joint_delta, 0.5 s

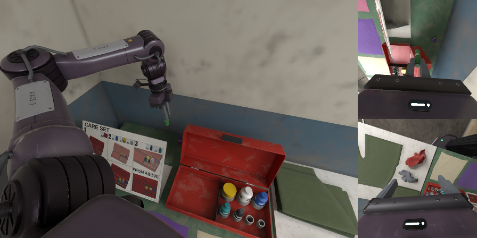R joints 15 131 -2 134 -70 38 89, 319 -351 412, 0 0 -100, -71 71 0, 110. L joints 137 78 -135 97 -84 17 40, 444 437 327, 7 -15 -99, 92 40 1, 13. Torso joints 852. Base. Head 43 43. Camera 115 58 769, 53 50 -68, 68 -73 0

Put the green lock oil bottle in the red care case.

R499500500499500499500500 L486472532701559483779496 B500500500 E500501
